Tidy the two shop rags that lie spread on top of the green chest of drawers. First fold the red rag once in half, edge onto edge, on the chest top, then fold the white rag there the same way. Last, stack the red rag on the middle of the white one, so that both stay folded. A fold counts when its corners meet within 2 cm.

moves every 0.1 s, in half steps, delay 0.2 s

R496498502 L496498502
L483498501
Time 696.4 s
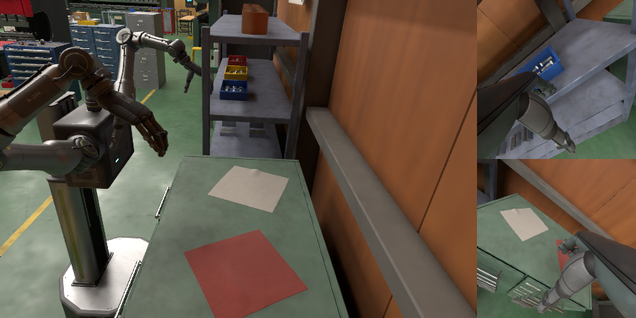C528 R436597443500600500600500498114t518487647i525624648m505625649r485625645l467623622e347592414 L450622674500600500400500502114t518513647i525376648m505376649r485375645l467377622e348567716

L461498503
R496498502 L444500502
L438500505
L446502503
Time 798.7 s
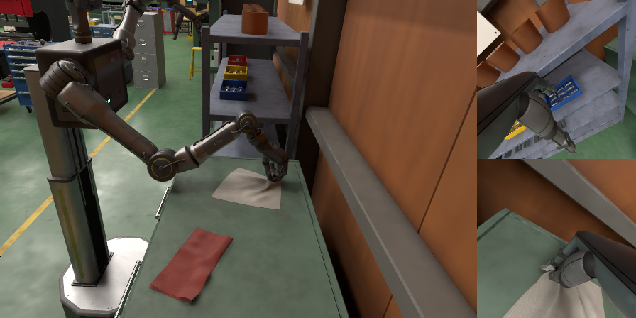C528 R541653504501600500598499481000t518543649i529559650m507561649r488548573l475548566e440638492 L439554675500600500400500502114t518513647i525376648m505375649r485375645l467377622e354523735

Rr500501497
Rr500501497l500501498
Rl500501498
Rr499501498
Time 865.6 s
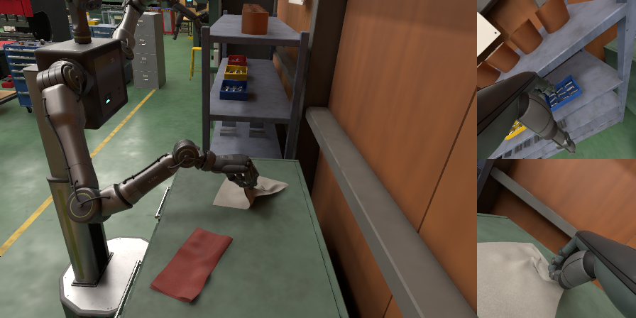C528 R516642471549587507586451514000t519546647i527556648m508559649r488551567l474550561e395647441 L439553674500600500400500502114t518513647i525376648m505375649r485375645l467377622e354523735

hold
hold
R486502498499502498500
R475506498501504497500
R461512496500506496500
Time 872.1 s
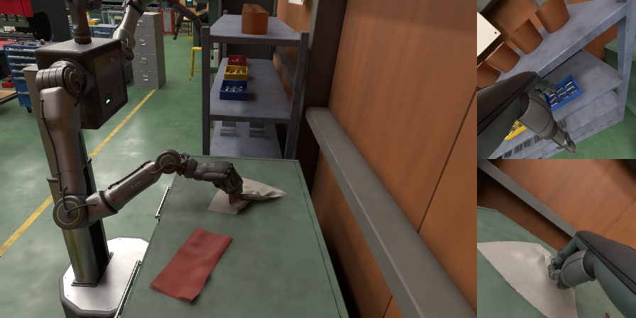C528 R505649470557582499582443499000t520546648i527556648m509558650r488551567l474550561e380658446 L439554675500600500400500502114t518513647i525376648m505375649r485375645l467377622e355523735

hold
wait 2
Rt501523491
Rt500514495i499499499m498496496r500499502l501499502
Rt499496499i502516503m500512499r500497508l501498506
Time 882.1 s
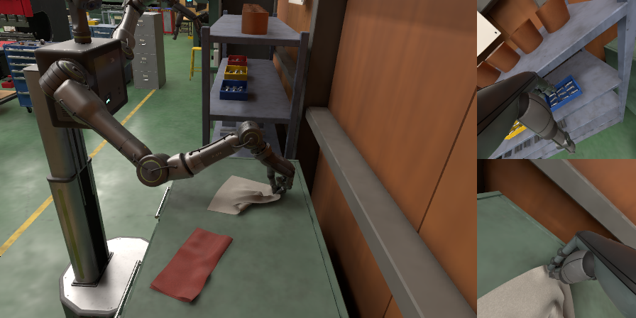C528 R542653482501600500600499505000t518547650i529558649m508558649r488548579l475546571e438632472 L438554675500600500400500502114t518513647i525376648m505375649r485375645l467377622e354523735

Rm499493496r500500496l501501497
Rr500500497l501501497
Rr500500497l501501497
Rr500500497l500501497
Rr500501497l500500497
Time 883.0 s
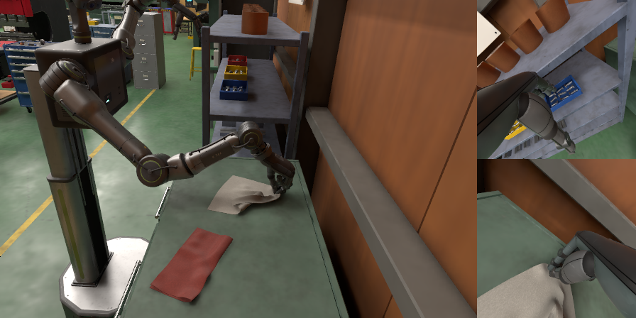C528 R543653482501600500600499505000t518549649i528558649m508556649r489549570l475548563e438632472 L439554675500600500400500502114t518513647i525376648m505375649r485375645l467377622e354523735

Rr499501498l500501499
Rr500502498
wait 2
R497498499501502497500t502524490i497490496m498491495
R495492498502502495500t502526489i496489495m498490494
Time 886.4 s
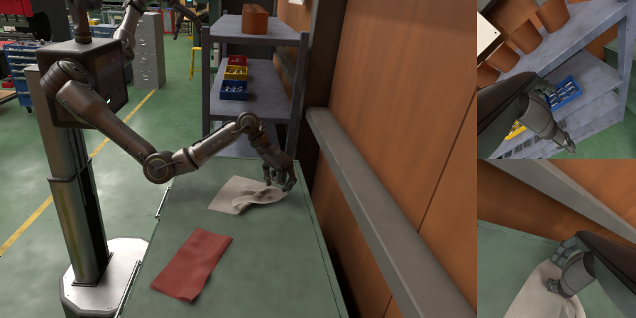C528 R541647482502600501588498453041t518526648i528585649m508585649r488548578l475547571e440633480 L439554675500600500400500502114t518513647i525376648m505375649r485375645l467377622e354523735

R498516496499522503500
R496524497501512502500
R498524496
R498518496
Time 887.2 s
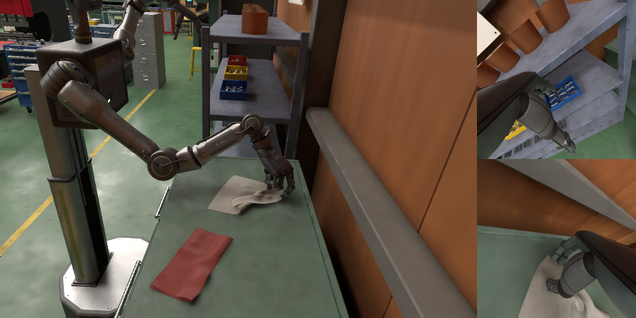C528 R542652481500600501578501438041t518526648i528585649m508585649r488548578l475547571e442633485 L439554675500600500400500502114t518513647i525376648m505375649r485375645l467377622e355524735

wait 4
R498498496
hold
hold
hold
R496500497
R496504497
R496508497
R497510499
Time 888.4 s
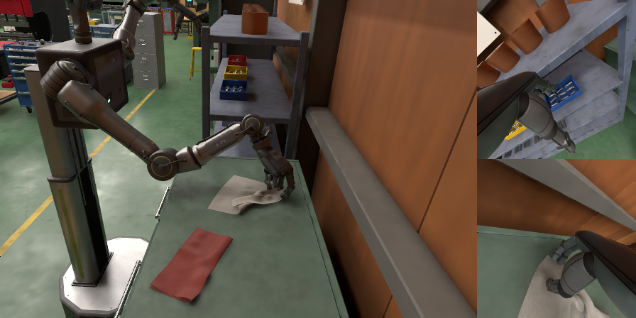C528 R542652481500600501579501438041t518526648i528585649m508585649r488548578l475547571e442633485 L439554675500600500400500502114t518513647i525376648m505375649r485375645l467377622e355524735

R497510499
R497512499
R497514499
Ri500501501m500501501
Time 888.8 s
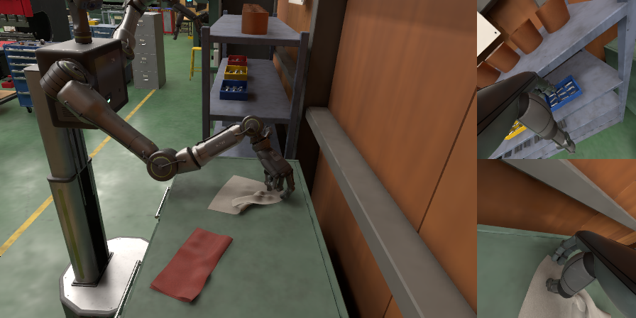C528 R542653481500600501579500438040t518526648i528584649m508584649r488548578l475547571e442634485 L439554675500600500400500502114t518513647i525376648m505375649r485375645l467377622e355524735

Rt501503500i500499500m500499500l500500499
Rt501508499i500497500m500497500r500500497l500500497
Rt501510498i500496499m500496499l501500497
Rt501507499r500500496l501501497
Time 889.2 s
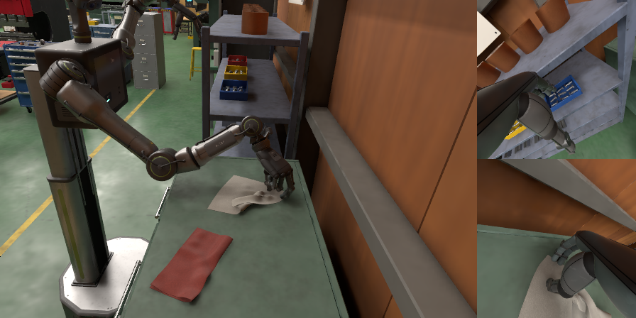C528 R542653481501600500578499438040t518527648i528584649m508584649r488548578l475547571e442634485 L438554675500600500400500502114t518513647i525376648m505375649r485375645l467377622e355523735

R495512498t500501500i500499500m500499500r500500497l501501497
Rt500498501r500500497l500500497
Rt500497501m500501501r500501497l500500497
Rt500497501l500500499
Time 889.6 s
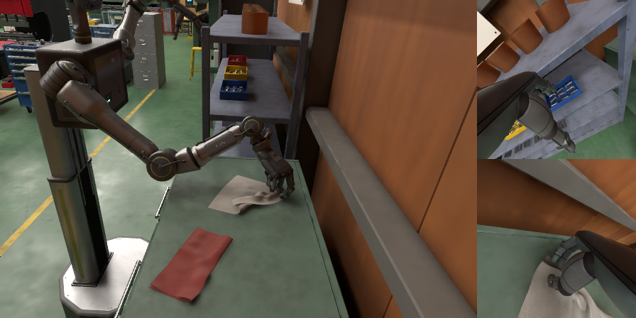C528 R542653481501600500578499438028t519535646i528581648m508580648r488548574l475548567e442634485 L439554675500600500400500502114t518513647i525376648m505375649r485375645l467377622e354523735

Ri500500501r500501501l500500501
Rt500497501l500500502
R495512498499500503500r500500503l500500502
Rl501499502
Rr500499502
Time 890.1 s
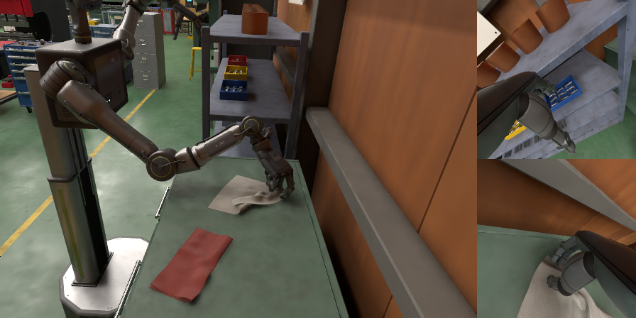C528 R542653481501600500579499438031t518533647i528581649m508581648r489549573l474548566e442634485 L439554675500600500400500502114t518513647i525376648m505375649r485375645l467377622e354523735

R495512498501500502500l500500502
Rm500499500r500500501
Rr499500501l500500501
hold
Rr500500501
hold
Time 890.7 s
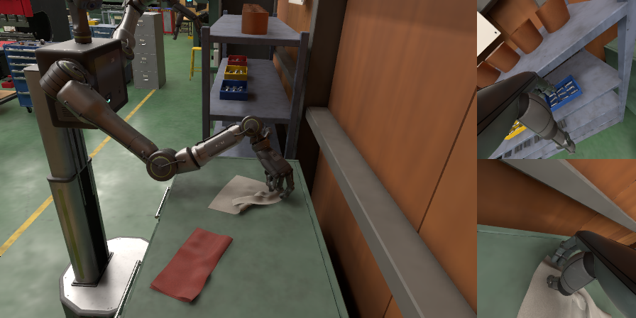C528 R542653481501600500579499438030t519533647i528581649m508580648r488548576l474547569e442634485 L439554675500600500400500502114t518513647i525376648m505375649r485375645l467377622e354523735

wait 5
Rt500502500i500498500m500498500
Rt500507498i500495499m500496499r500500498l500500498
Rt501512497i499493498m499494498r500500497l501501497
Rt501511498i499494499m499495499r500500497
Rt500507499r500500497l501501497
Rt500504499i500498500m500497499r500500497l500501497
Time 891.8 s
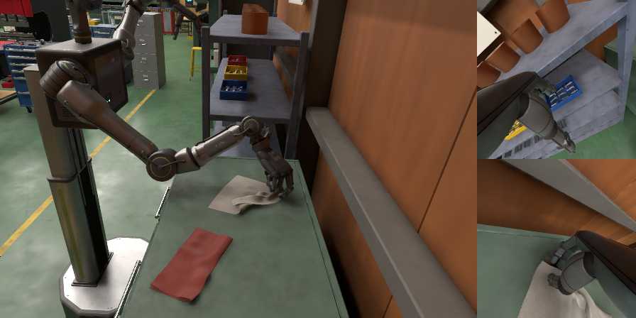C528 R542653481501600500579499438019t519539646i528576648m507576647r488548575l475547567e441634485 L439554675500600500400500502114t518513647i525376648m505375649r485375645l467377622e354523735

Rt500503499i500497500m500497499r500501497
R496510500t500503499r500501497l500501497
Rm500498501r499501497
Rt500502500i500499501m500498501r499501497l500501498
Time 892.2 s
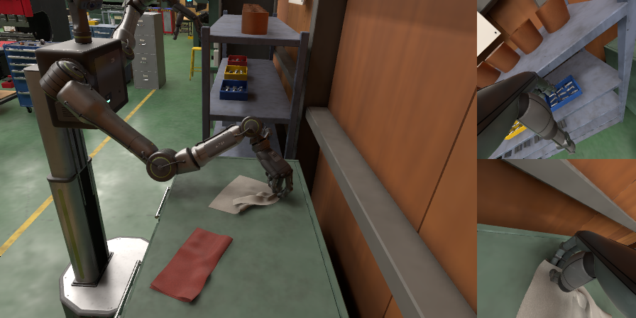C528 R542653481501600500578499438007t519547644i527571647m507572646r489549571l475549564e441634485 L439554675500600500400500502114t518513647i525376648m505375649r485375645l467377622e354523735

R496510500t500502500m500498500l500501498
R496512500t500502500i500499501m500498500r500502498
Rt500503500i500499501m500497500
Ri500498500
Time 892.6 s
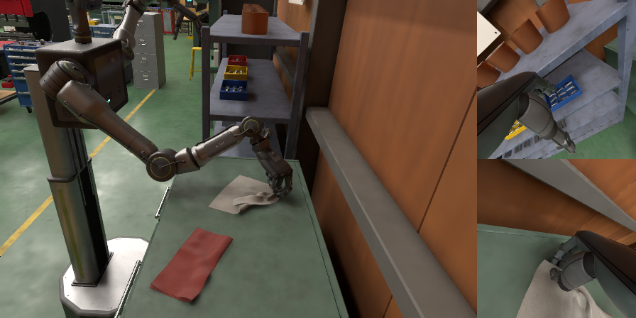C528 R542653481501600500578499438001t519549644i527568647m507569647r488550567l474550561e441634485 L439554675500600500400500502114t518513647i525376648m505375649r485375645l467377622e355523735

Rt500504499m500498500
Rt500505499i500497500m500498500
hold
Rm500498499
Rt500506498i500496499m500497499
hold
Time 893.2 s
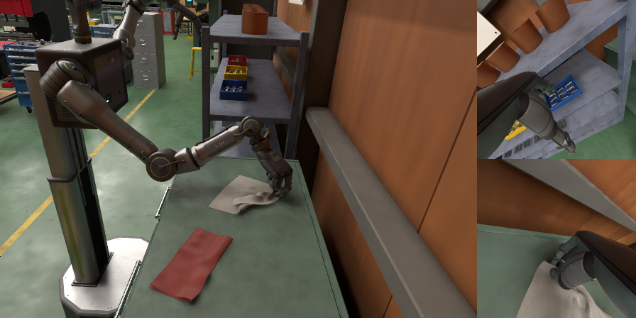C528 R542653481502600500578498438000t519550645i527567648m507566647r488551566l474550560e441634485 L439554675500600500400500502114t518513647i525376648m505375649r485375645l467377622e354523735

hold
Rt500507498m500497499
hold
R499500498500500500500t500510497i499495499m500496499
R497498499500498500500t501515494i499492498m500493497
R496492502497496499500t501516493i499491497
R493474508493492494500t501517493i499491497m500492496
R490452516490488489500
R488436526487482482500i498491497
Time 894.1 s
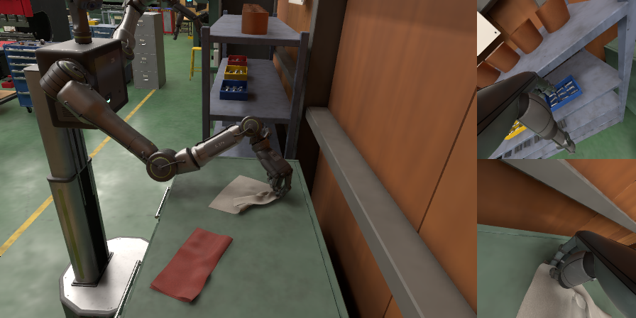C528 R542653481502600499579498439000t520550646i528566648m507564647r488551566l474550560e441635485 L439554675500600500400500502114t518513647i525376648m505375649r485375645l467377622e354523735

R484436532485476478500i498490496
R471446538485474474500
R458458537485474472500
R443472538486476471500
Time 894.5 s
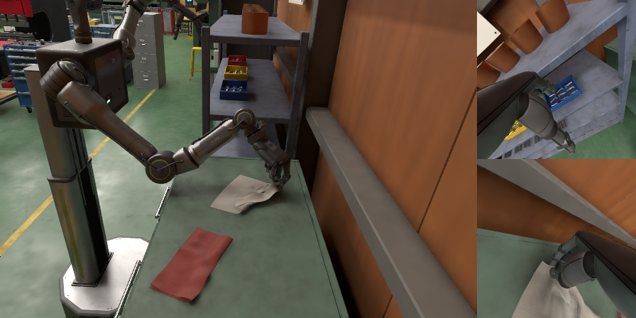C528 R541644485511599493584487447000t520551646i528566648m508564647r488551566l474550560e439638487 L439553675500600500400500502114t518513647i525376648m505375649r485375645l467377622e354523735

R433486536487480473500
R429500533490484474500
R433510531491488476500
R445516524492492479500
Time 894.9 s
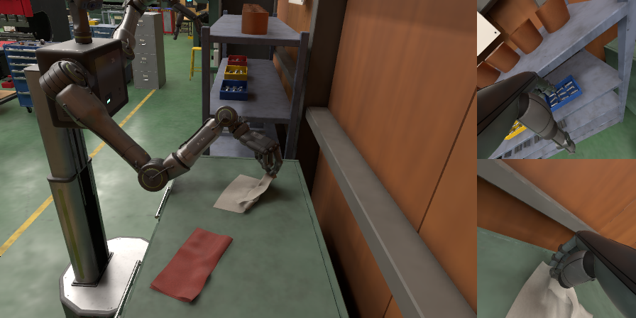C528 R534638491528595487586469461000t520551646i528565648m508564647r488551566l474550560e430648490 L439554675500600500400500502114t518513647i525376648m505375649r485375645l467377622e354523735

R458514518492496484500
R476510509
hold
R495502498
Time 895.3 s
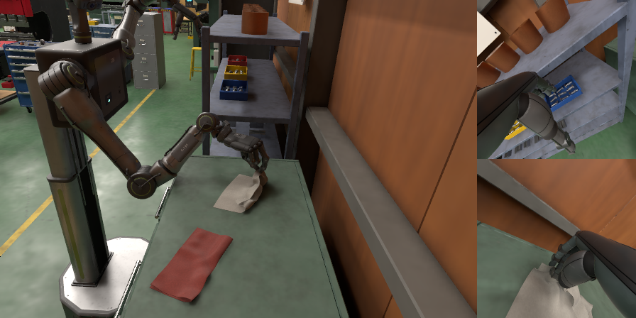C528 R525640496541590484584456467000t520551646i528565648m508564647r488551566l474550560e418660495 L439554675500600500400500502114t518513647i525376648m505375649r485375645l467377622e354523735

hold
hold
hold
hold
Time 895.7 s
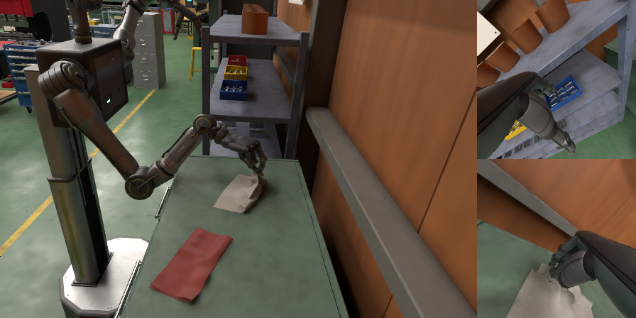C528 R524641496542589483583454468000t520551646i528565648m508564647r488551566l474550560e416661497 L439554675500600500400500502114t518513647i525376648m505375649r485375645l467377622e354523735

hold
R489504505500500496500
R482510513498500490500
R469520523497500484500
R463526529496500482500
R460534528495500485500
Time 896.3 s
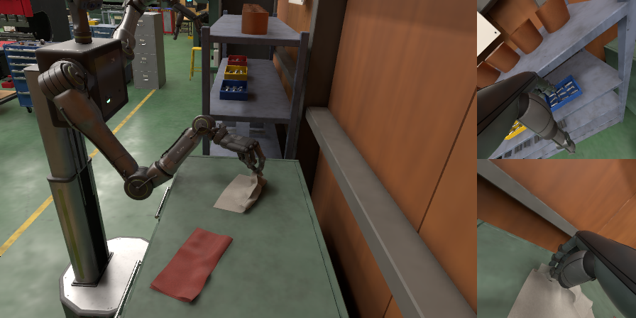C528 R523641497544588483582453468000t520551646i528565648m508564647r488551566l474550560e414663499 L439554675500600500400500502114t518513647i525376648m505375649r485375645l467377622e354523735

R462538522496500486500
R470534516
R478528510497500495500
hold
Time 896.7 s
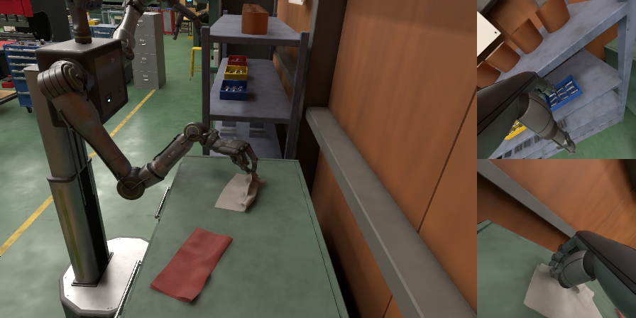C528 R517646502552583480577444470000t520551646i528565648m508564647r488551566l474550560e402670509 L439554675500600500400500502114t518513647i525376648m505375649r485375645l467377622e354523735

hold
hold
hold
hold
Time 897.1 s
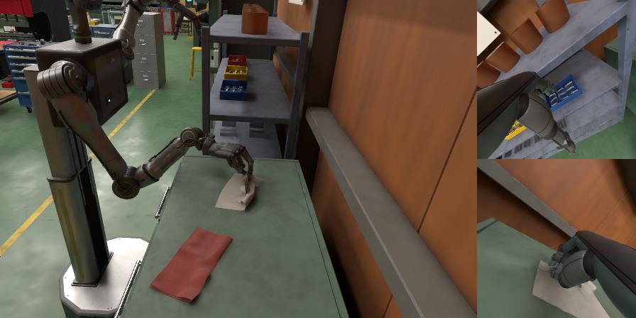C528 R515650503554582479576442470000t520551646i528565648m508564647r488551566l474550560e397672513 L439554675500600500400500502114t518513647i525376648m505375649r485375645l467377622e354523735

Rt500514494i498493497m499494497r500500501l500499501
Rt499501499i499501500m499503500r500499502l501498504
Rt498486502i500511501m500512502r500498506l501498508
Rt498481502i500514501m500515502r500497510l500498506
Rm500512502l500499503
Rt500492501r500499506l500500502
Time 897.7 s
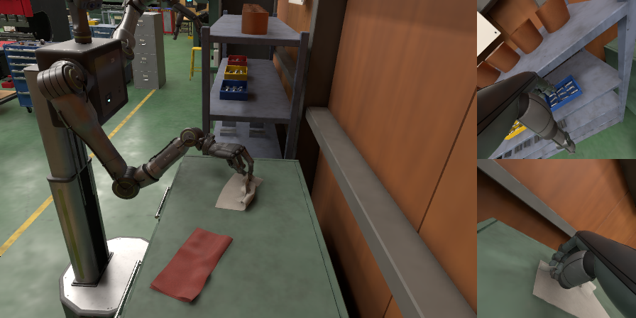C528 R515650503554582479576442470002t519548646i528568648m507568648r488550570l474548564e397672513 L439554675500600500400500502114t518513647i525376648m505375649r485375645l467377622e354523735

hold
Rr500500501l501500502
hold
Rl500500501
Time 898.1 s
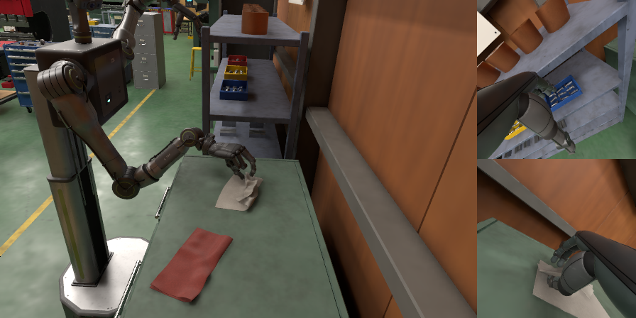C528 R515650503554582479576442470030t518532648i528580649m507580649r488548579l474547569e397672513 L439554675500600500400500502114t518513647i525376648m505375649r485375645l467377622e354523735

R498496496501500502500l500499501
R498492496502500504500t500499500
R502482495504500509500
R506470495507500514500
R512458492508498523500
R516454488512498530500
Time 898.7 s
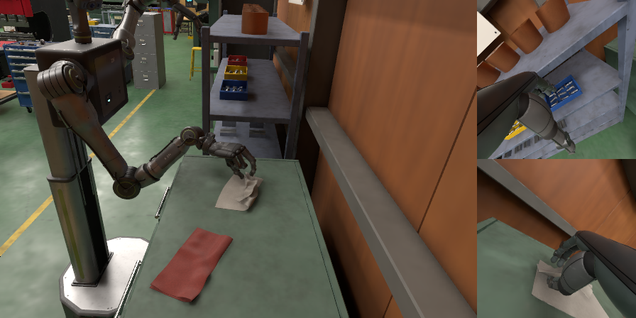C528 R515649503552583480577444470030t518532648i528580649m507580649r488548579l474546571e399672512 L439554675500600500400500502114t518513647i525376648m505375649r485375645l467377622e354523735

R518452483513496538500
R519456480515494542500
R518458478512492541500
R517464479513492536500
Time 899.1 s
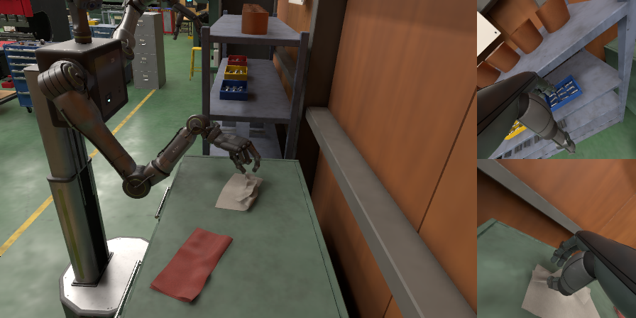C528 R517643502539591486585458468031t518531648i528580649m507580650r488548579l474546571e413664503 L439554675500600500400500502114t518513647i525376648m505375649r485375645l467377622e354523735

R514468482511494532500
R511474486510494526500
R508480489508496521500
R505486491506498513500
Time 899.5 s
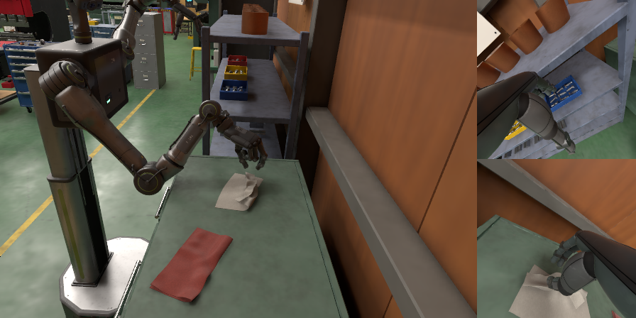C528 R519637499519598494593480469031t518531648i528580649m507580650r488548579l474546571e428651490 L439554675500600500400500502114t518513647i525376648m505375649r485375645l467377622e354523735

R501490493503498507500
hold
hold
hold
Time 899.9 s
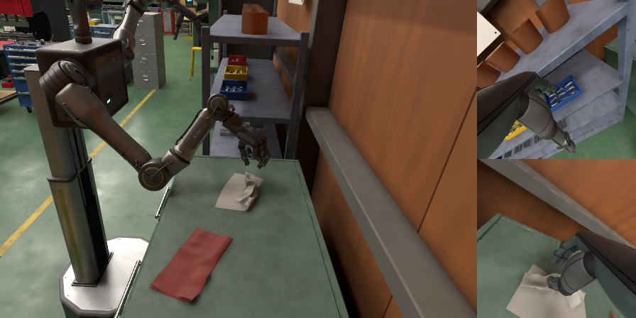C528 R520635498509600498595491470031t518531648i528580649m507580650r488548579l474546571e434644486 L439554675500600500400500502114t518513647i525376648m505375649r485375645l467377622e355524735

R492500479500506500500
R488504459501514502500
R480508430501522502500
R476512412501528502500
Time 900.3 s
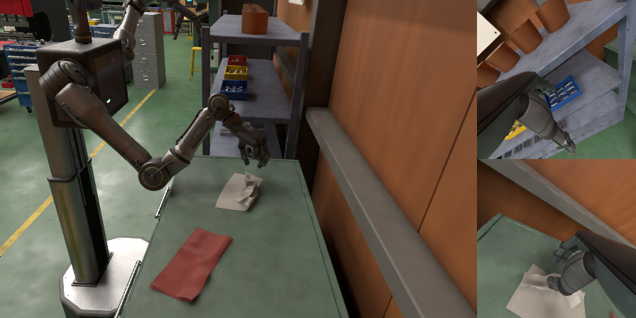C528 R520635498509600498595491470031t518531648i528580649m507580650r488548579l474546571e434643485 L439554675500600500400500502114t518513647i525376648m505375649r485375645l467377622e355523735

R473512400499532503500
R472512398499534503500
R473512404499534503500
R477516414502532504500
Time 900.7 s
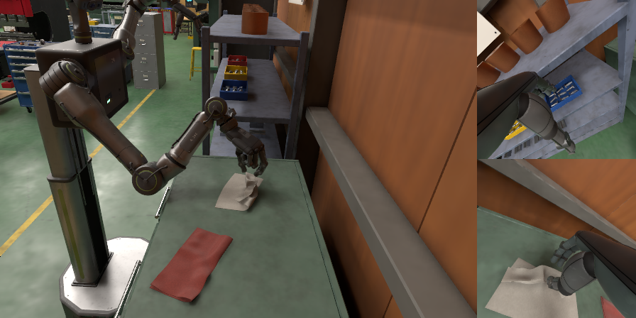C528 R517637485507600497590493457031t518531648i528580649m507580650r488548579l474546571e431643476 L439554675500600500400500502114t518513647i525376648m505375649r485375645l467377622e354523735

R479518428503528505500
R483518440503524507500
R486516456503518505500
R490512469502512504500
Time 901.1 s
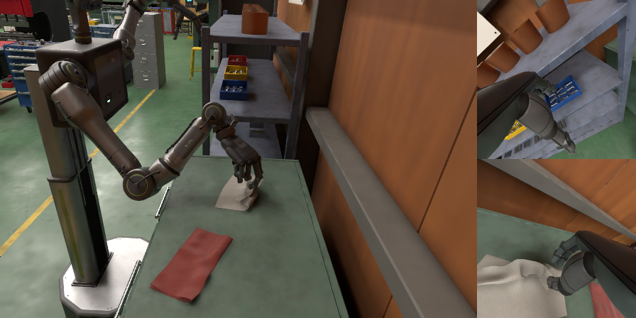C528 R513639471504600497580495441031t518531648i528580649m507580650r488548579l474546571e427642467 L439554675500600500400500502114t518513647i525376648m505375649r485375645l467377622e355524735

hold
R497502493501502502500
hold
hold
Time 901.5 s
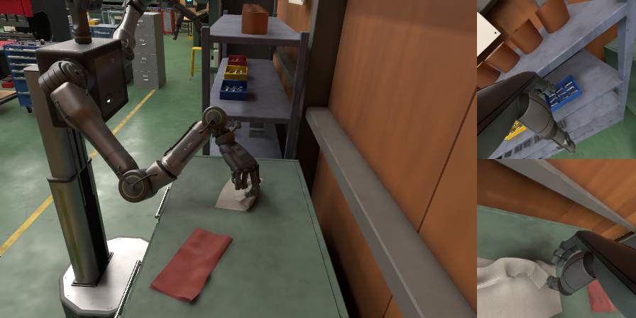C528 R511642464501600498575498434031t518531648i528580649m507580650r488548579l474546571e425642463 L439554675500600500400500502114t518513647i525376648m505375649r485375645l467377622e354523735

R497498499
hold
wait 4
R497506504504502503500t500498500i500502500m500502500
R494516507507504506500
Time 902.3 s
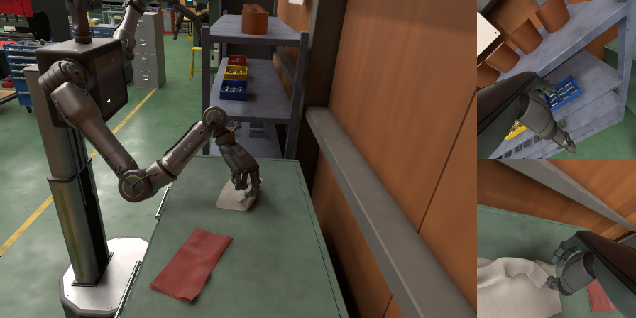C528 R511642464501600498575498434031t518531648i528580649m507580650r488548579l474546571e426641463 L439554675500600500400500502114t518513647i525376648m505375649r485375645l467377622e355523735

R493526510511506508500
R493530510512506512500
R493534510512504512500
R494534507512502512500
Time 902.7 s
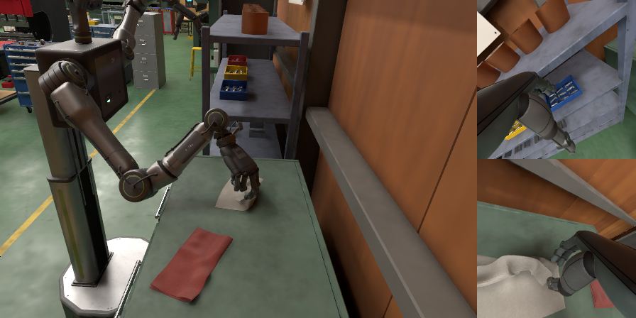C528 R511645466498600502574503432035t517529648i528582649m507582650r488548579l474546571e426642464 L439554675500600500400500502114t518513647i525376648m505375649r485375645l467377622e355524735

R494530505509500509500
R494520501507500506500
R496510500504500503500
hold
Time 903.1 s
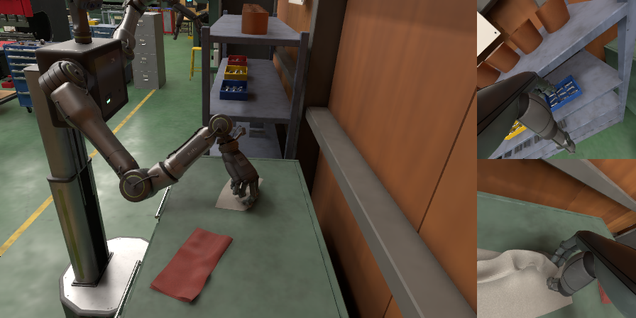C528 R510651468491599509572513432035t517529648i528582649m507582650r488548579l474546571e426642464 L439554675500600500400500502114t518513647i525376648m505375649r485375645l467377622e355524735

hold
hold
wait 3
Ri500501500
hold
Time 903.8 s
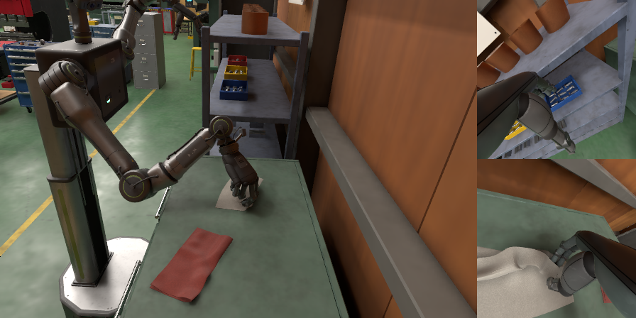C528 R510652468490599510572514432035t517529648i528582649m507582650r488548579l474546571e426642464 L439554675500600500400500502114t518513647i525376648m505375649r485375645l467377622e355524735

Rt500503500i500498500m500497500
Rt500505500i500495500m500494500
hold
Rt500505500i500495500m500494499
Rt500504500i500495500m500494499
Rt500504500i500495500m500495500
Rt500504500i500495500m500496500
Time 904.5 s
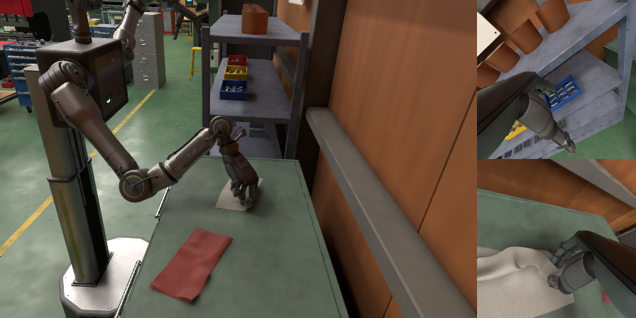C528 R510652468490599510572514432024t518535648i528577649m507575649r488548579l474546571e426642464 L439554675500600500400500502114t518513647i525376648m505375649r485375645l467377622e355524735

R497498499t500504500i500495500m500495500
Rt500504500i500495500m500495500
Rt500505500i500495500m500495500
Rt500505500i500495500m500495500
